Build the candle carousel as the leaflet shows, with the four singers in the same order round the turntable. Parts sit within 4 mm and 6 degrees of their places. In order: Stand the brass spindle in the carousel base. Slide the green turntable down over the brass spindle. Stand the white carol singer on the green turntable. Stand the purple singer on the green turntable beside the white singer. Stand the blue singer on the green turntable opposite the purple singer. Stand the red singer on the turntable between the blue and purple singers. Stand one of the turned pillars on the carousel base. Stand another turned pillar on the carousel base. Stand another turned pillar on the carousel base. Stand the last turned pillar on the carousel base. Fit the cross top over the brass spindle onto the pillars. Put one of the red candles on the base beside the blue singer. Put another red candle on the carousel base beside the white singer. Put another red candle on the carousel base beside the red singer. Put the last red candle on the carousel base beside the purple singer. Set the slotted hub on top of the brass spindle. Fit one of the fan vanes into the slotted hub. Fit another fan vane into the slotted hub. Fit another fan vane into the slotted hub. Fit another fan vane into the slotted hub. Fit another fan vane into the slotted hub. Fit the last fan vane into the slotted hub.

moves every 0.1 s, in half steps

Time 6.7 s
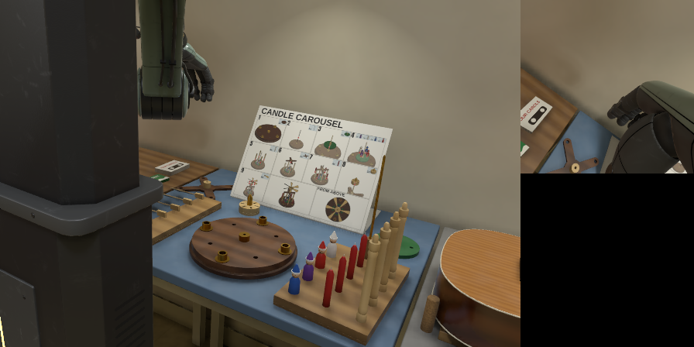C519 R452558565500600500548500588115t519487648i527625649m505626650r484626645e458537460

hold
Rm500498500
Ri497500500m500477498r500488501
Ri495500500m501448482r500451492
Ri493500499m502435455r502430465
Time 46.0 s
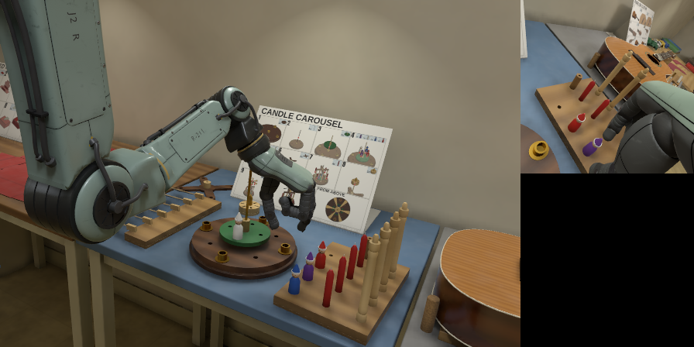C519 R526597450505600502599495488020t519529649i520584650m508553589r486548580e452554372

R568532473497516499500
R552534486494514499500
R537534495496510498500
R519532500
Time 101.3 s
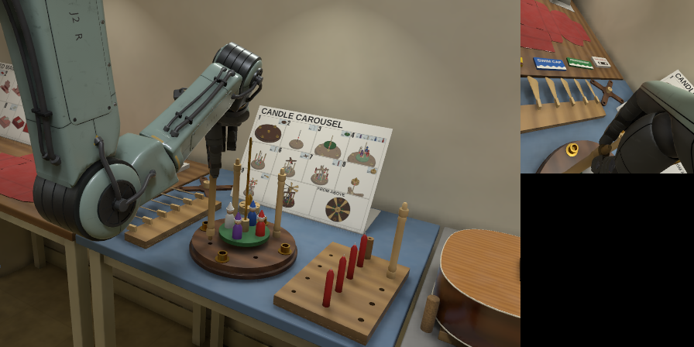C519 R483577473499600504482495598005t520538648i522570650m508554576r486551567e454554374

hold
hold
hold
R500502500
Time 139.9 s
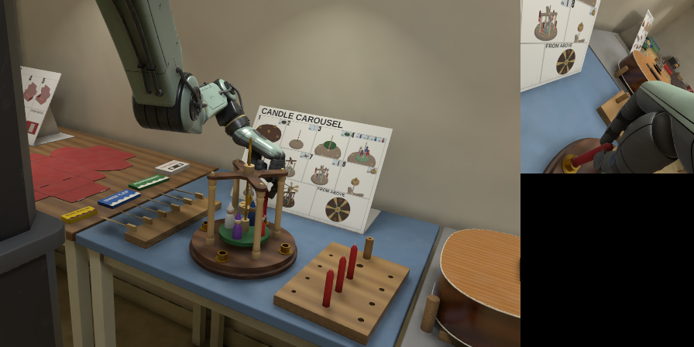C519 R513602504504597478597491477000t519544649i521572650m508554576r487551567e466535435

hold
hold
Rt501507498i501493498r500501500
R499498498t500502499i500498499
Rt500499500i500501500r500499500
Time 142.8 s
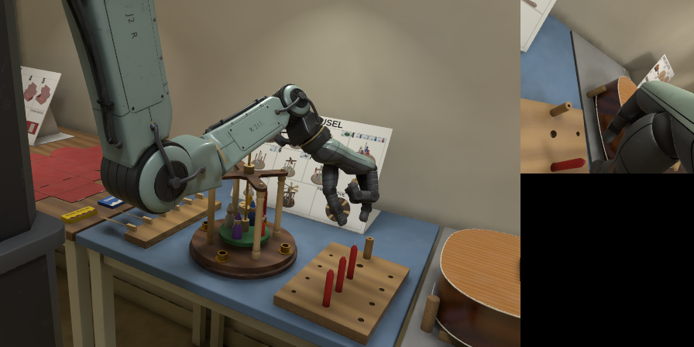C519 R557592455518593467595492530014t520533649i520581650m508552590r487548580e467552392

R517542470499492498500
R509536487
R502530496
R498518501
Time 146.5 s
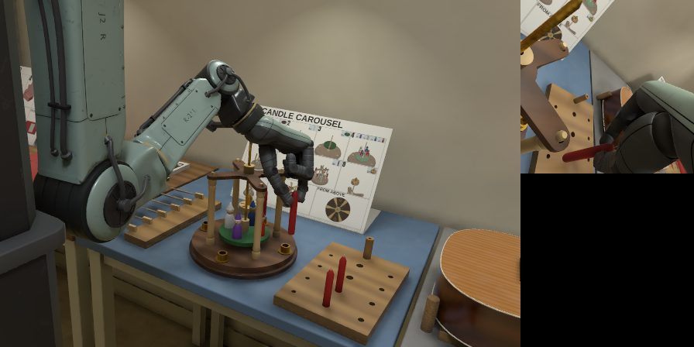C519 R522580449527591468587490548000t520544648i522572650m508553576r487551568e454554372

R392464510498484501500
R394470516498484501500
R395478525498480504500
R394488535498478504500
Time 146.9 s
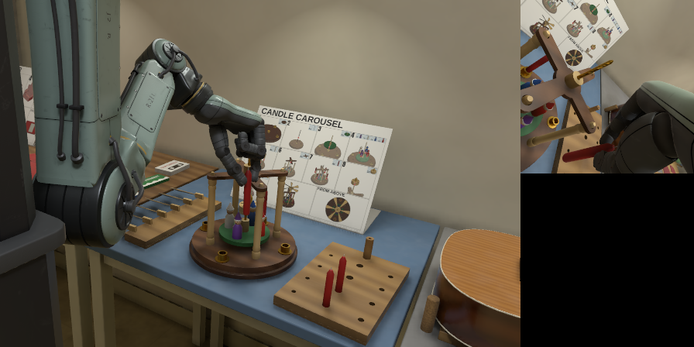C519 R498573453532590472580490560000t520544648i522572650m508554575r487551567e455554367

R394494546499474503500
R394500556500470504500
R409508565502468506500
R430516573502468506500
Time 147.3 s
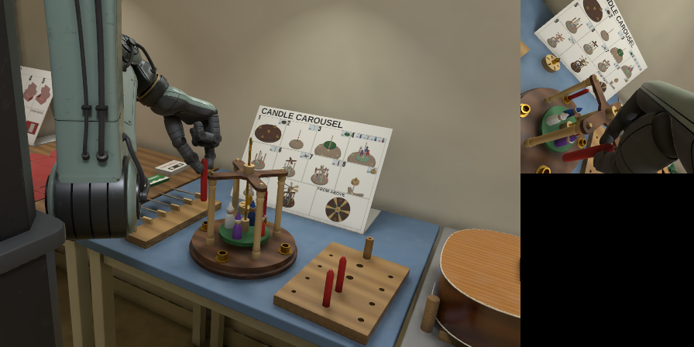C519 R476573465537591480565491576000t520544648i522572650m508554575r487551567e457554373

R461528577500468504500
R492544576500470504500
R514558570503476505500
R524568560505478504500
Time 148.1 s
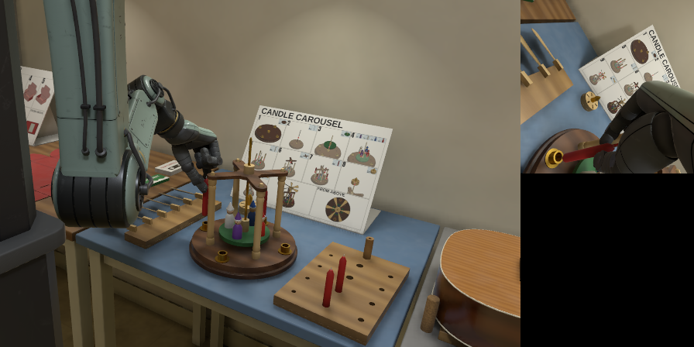C519 R477593489538592492539492592000t520544648i522572650m508554575r487551567e455554380

R501522502
R500508500
hold
hold
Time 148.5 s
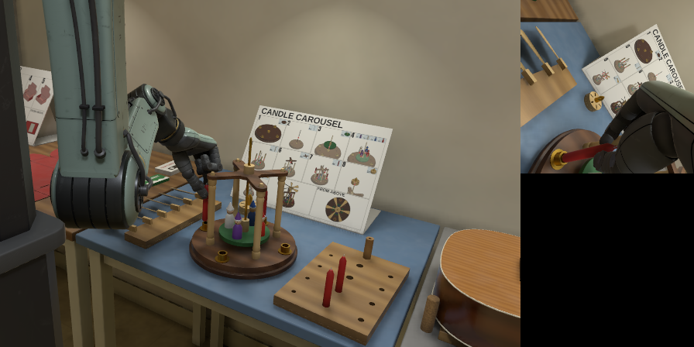C519 R477597490538592493538491592000t520544648i522572650m508554575r487551567e456554379

R501502502
R504504502
R508506505t503510497i501491497
R507508503
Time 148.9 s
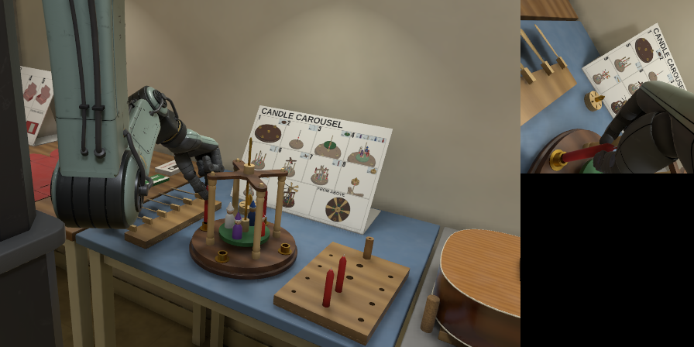C519 R478599490538592493538491592000t520544648i522572650m508554575r487551567e456554379

R504508502
R502508499
R500500500
hold
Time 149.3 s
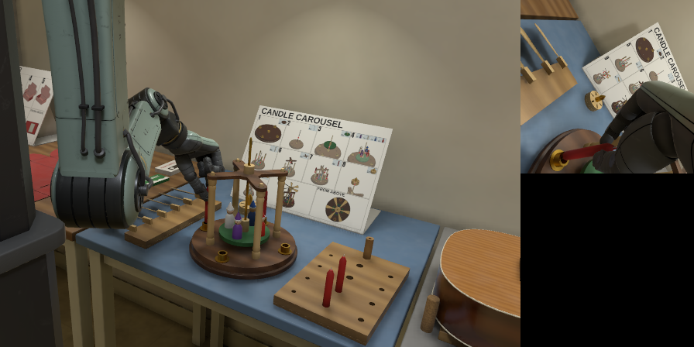C519 R478599491538592493538491592000t521544648i522572650m508554575r487551567e456554379

hold
Rt500509497
hold
hold
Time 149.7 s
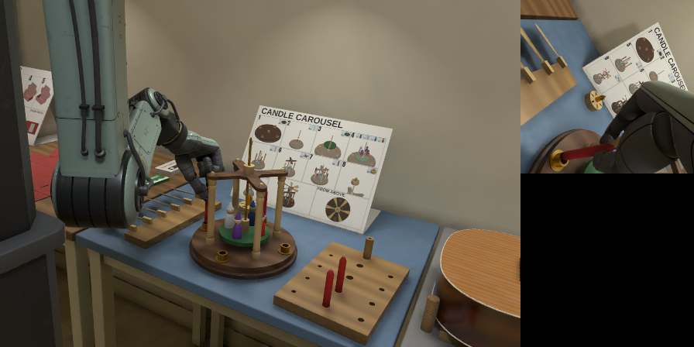C519 R478599491538592493538491592000t520544648i522572650m508554575r487551567e456554379

R502498499
R502492499
R500486500
hold
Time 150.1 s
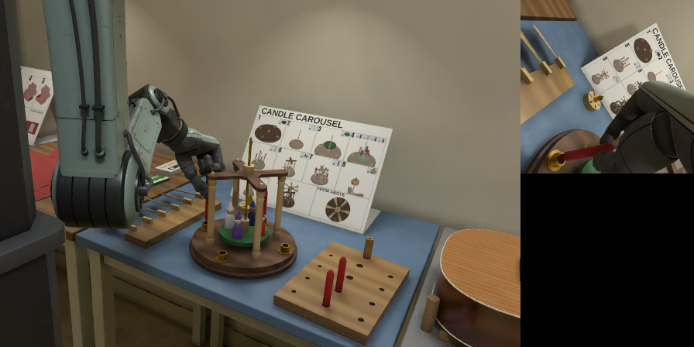C519 R478597491538592493538491592000t520544648i522572650m508554575r487551567e456554379

R500496500
hold
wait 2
R499504498
R495506496
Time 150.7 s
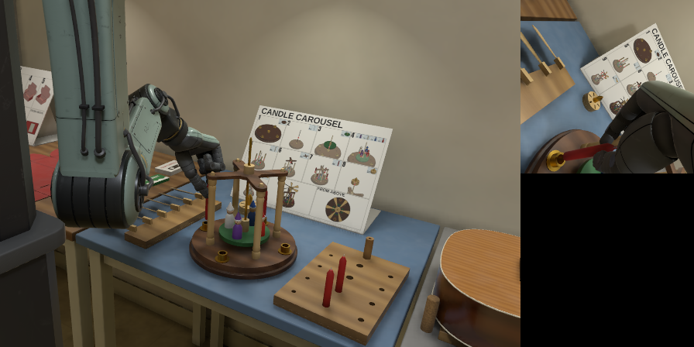C519 R478598490538592493538491592000t520544648i522572650m508554575r487551567e456554379

R495508496
R500510500
R503510501
R501508502
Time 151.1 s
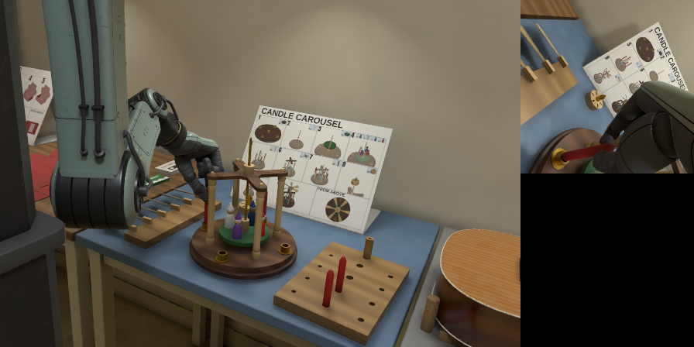C519 R478600490538592493538491592000t520544648i522572650m508554575r487551567e456554379

R500510500
R500510500497500499500
R500510500
R498508501
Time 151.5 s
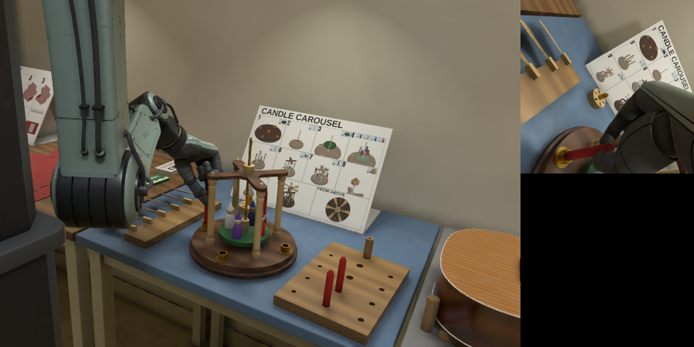C519 R478602490538592492538492592000t520544648i522572650m508554575r487551567e455554379

R498506501
R500504500499500498500
hold
hold
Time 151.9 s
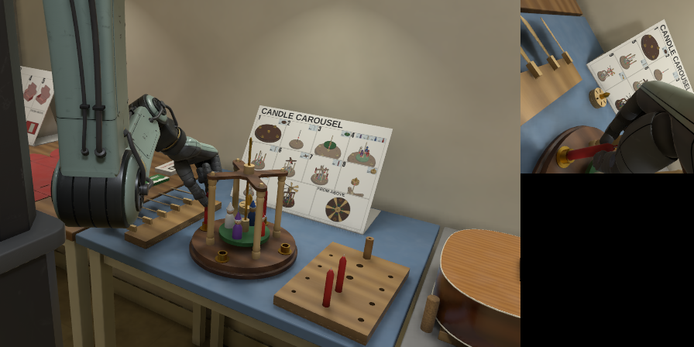C519 R478603490539592492538492592000t520544648i522572650m508554575r487551567e455554380

Rt500508498i501492498
R500498500t500503499i500497499
Rt500499500i500501500
hold
Rt500499500i500501500
Ri500501500
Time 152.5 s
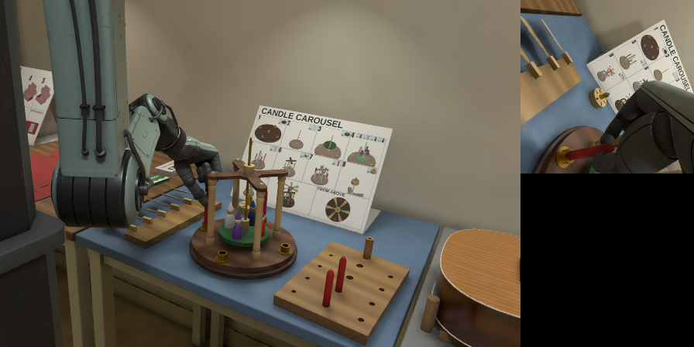C519 R478603490539592492538492592003t520542649i521573650m508554575r487551567e455554380

Rt500497500i499503500
R500498500t500492500i499506500m500500502r500499503
R498486501t500491500i499507500m500496505r500498507
R498470501i500504500m500500507r500497508
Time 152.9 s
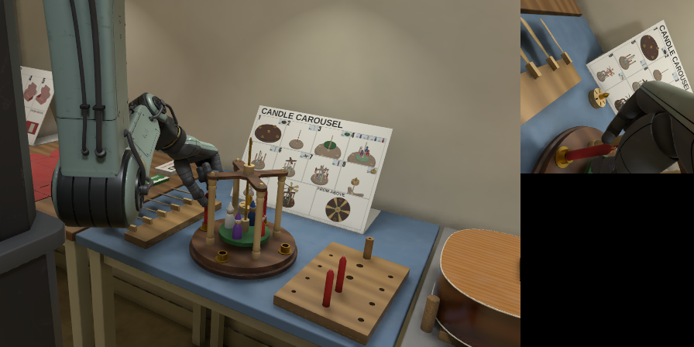C519 R478601490539592492538492592011t520535649i520579650m509553577r487550570e455554380

R500446500499498503500i500501500m500498506r500498508
R502426499500496504500m499501509r500499506
R507412493504488509500
R515406483505482516500
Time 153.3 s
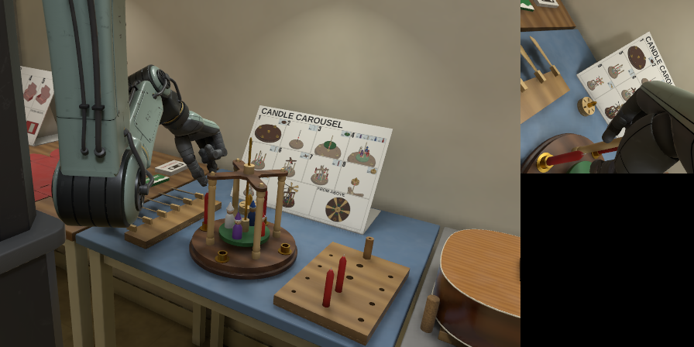C519 R478586490535593495533493594014t520533649i521580650m508552587r487548579e456554380

R525414465505478518500m500500502
R531428449505476518500m500500501
R534452442504480517500
R535472444501482516500
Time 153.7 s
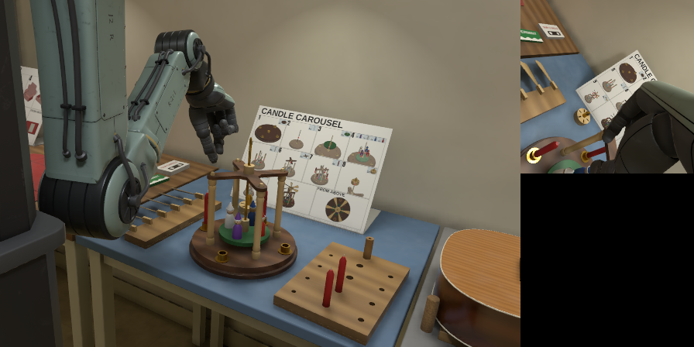C519 R483570480522597504518492598014t520532649i521580650m508552589r487548579e455554373

R535482444500484514500r500500501
R538486445500486512500
R543496449500488512500
R547502451499490513500
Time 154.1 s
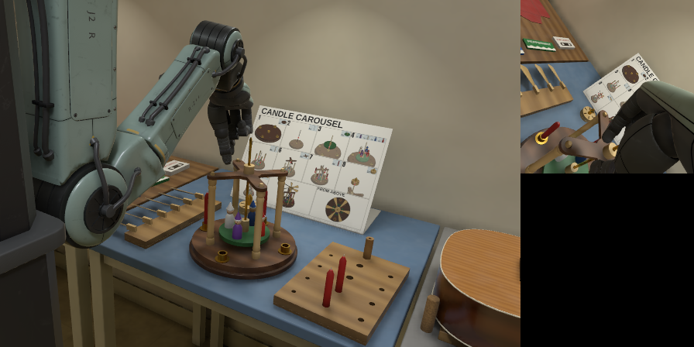C519 R491567468512599507507492599014t520532649i521580650m508552589r487548580e451554369

R548506453498492511500
R556512454499494510500
R564518455498498511500
R569522456498498511500
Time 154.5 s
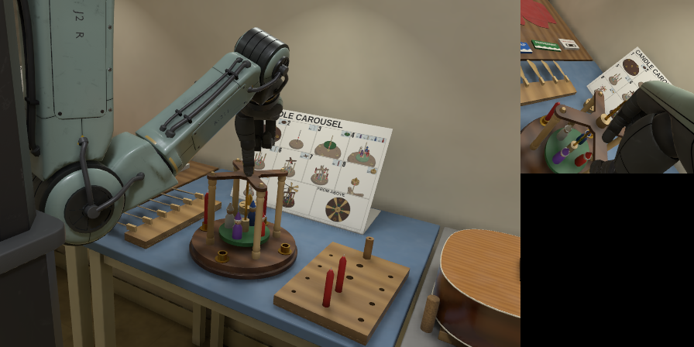C519 R503569457502600508502492600014t520532649i521580650m508552589r487548580e450554372

R582528457498498511500
R595536458496500512500
R600544460497502514500
R601548461499502513500
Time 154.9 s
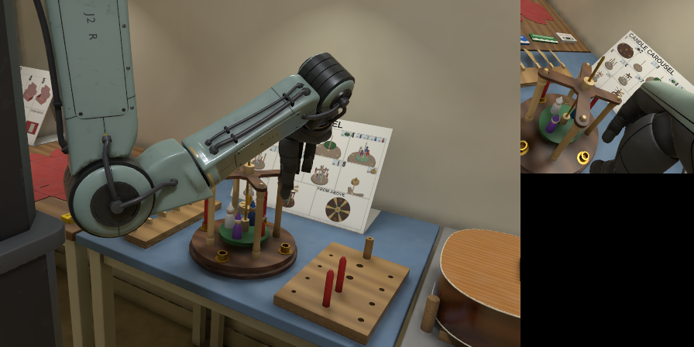C519 R520576449494600507502493600014t520532649i521580650m508552589r487548580e460554379

R599552462498502511500
R596554465498502511500
R583552470497502509500
R569550475497502507500
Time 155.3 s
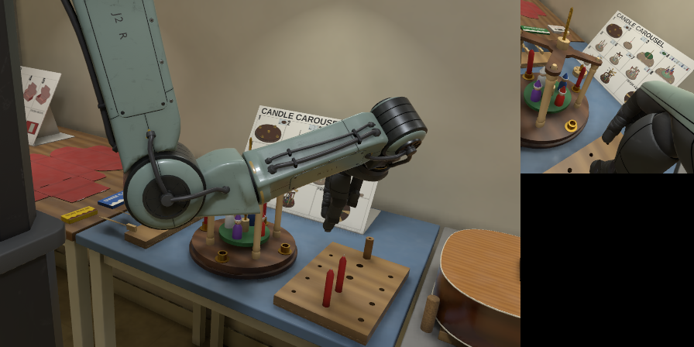C519 R541587441483598507504493600014t520532649i521580650m508552589r487548580e477552383

R552546481498502504500
R535540487499502503500
R517534494
R505530497
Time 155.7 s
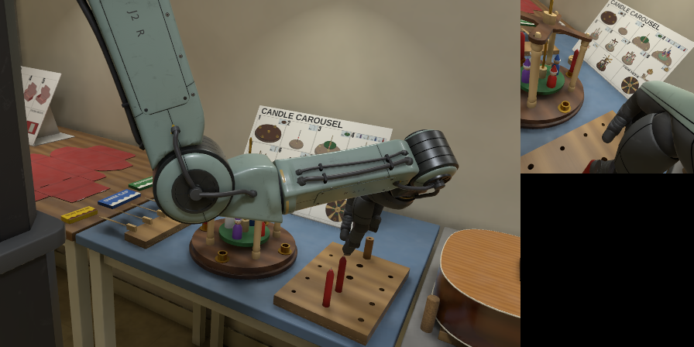C519 R551598437479597507505494600014t520532649i521580650m508552589r487548580e484550384

R500518500
R498506501
hold
hold
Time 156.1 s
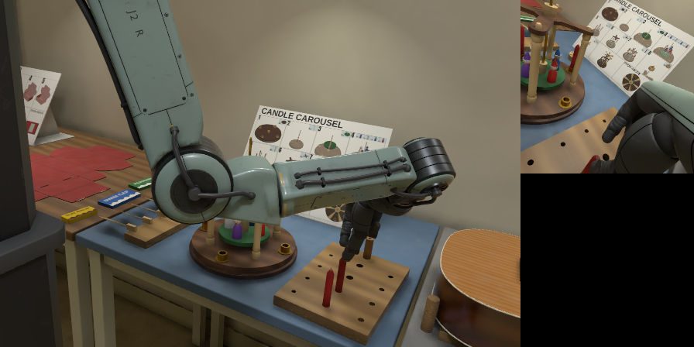C519 R551600437479598507505494600014t520532649i521580650m508552589r487548580e484550383

R499510498
R497522499
R498530501
R498530501
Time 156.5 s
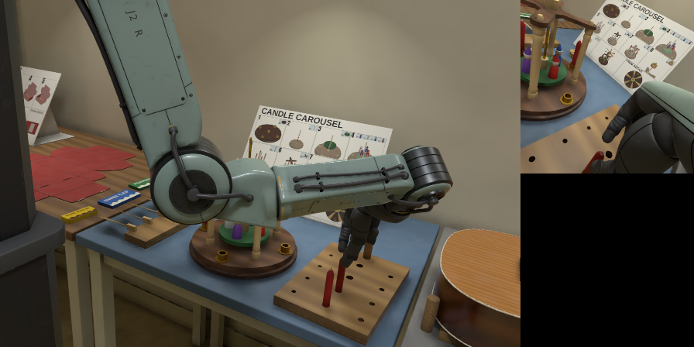C519 R551604437479598507505494600014t520532649i521580650m508552589r487548580e483550383

R500524500
R500516500t500501500
R500510500t500504500i500496500
R498504501
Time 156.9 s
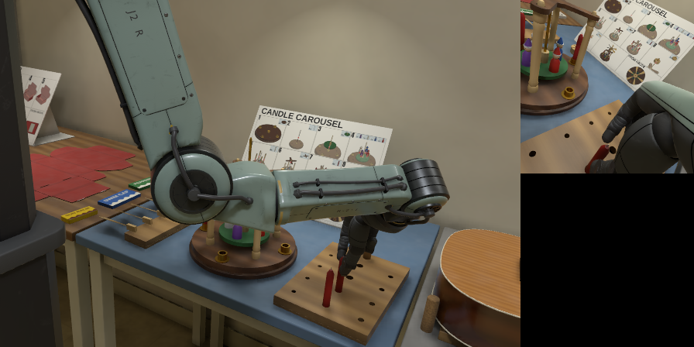C519 R551609437479598507505494600013t520534649i521580650m508552589r487548580e484550383

Rt500504500i500496500
Rt499504500i500496500
R500500500i500496500
Rt500504500i501496500
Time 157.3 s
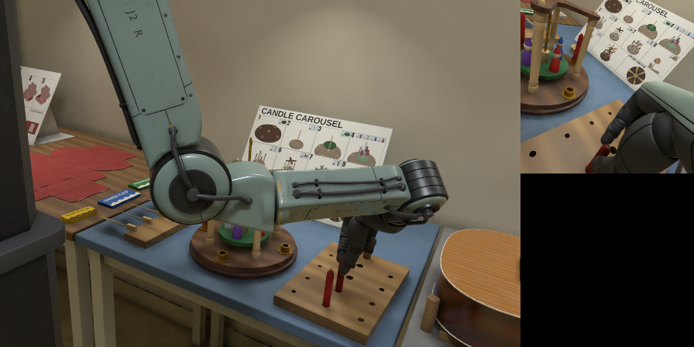C519 R551609437479598507505494600005t519539649i521574650m508552589r487548580e483550383

Rt500504500i500495500
Rt500504500i500496500
Rt500501500i500495500
Rt500503499i500497499r500500499
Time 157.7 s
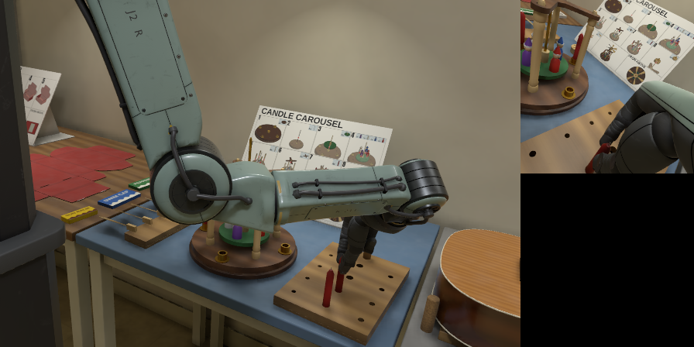C519 R551609437480598507505494600001t519541649i521571651m508552589r487548580e483550383

R500496500t501507498i501494498m500500497r500500497
R500490500t501511497i501492497m500500496r500500496
R500476500
R500466500t501511497i502490497m500500496r500500496
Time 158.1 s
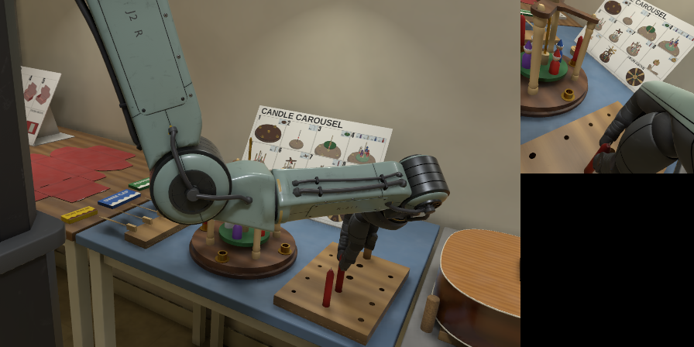C519 R551606437480598507505494600000t519542649i521570650m508552586r487548576e483550383

R496464505m500500496
R490468511500502500500r500500497
R478474526500506500500m500500496r500501497
R463476543500508500500
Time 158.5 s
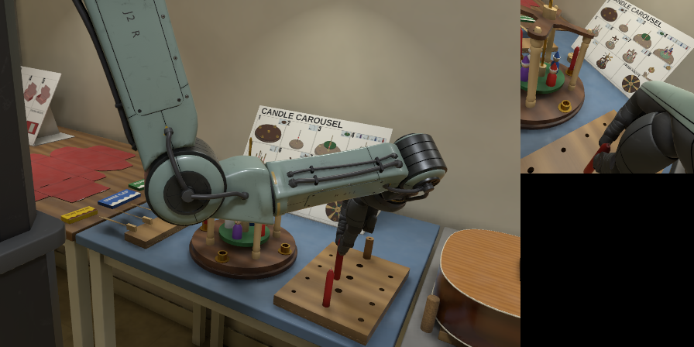C519 R548599440480598507507494600000t519542649i522570650m508553582r487548573e481551384

R449476561500512500500m500500496r500501497
R442478573501514502500
R440482574501514502500m500501497r500501497
R443486570502514499500
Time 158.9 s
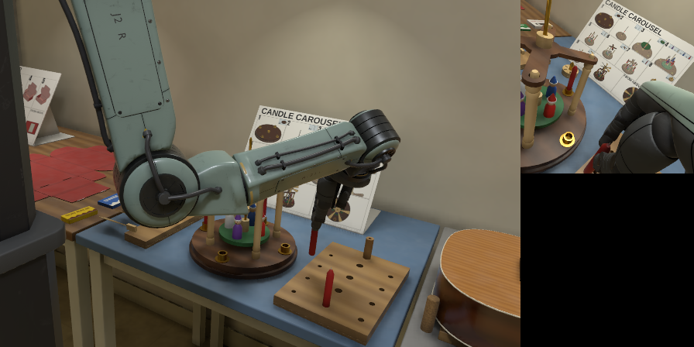C519 R536594455480598508517495598000t519542649i522570650m508553578r487550569e471553384

R449492561502512499500
R456498550503510501500t502510497m500501499r500502499
R465504539503508501500
R476510530503506501500
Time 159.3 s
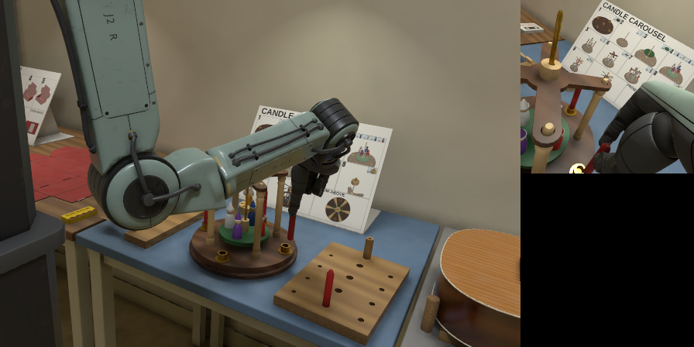C519 R526593467482598510525495597001t519542649i522570650m508554576r487552567e465554383

R488516515
R497520502
R500514500500500500500
hold
